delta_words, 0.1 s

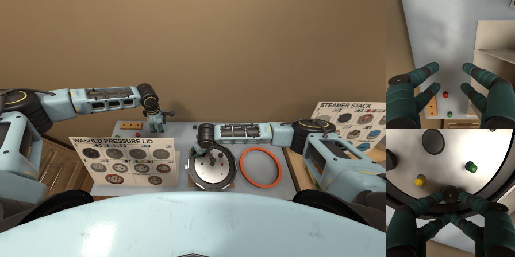R 41 643 229, -4 100 7, -87 0 -49, 18, tips 18 -17 129, 19 18 130, -19 4 126, -19 -5 126. L -170 574 339, 0 100 0, -3 0 -100, 34, tips 18 25 131, 19 -25 131, -19 -25 131, -19 25 131. Base. Head 0 60. Camera 730, 0 87 49, 100 0 0

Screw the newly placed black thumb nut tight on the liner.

R right 1 up 1 away 1 cw 4 close 15t501527486i500460474m500475482r500526481 L right 0 tipaway 0 close 1t500501500i500500500m500500500r500500500 B500500500
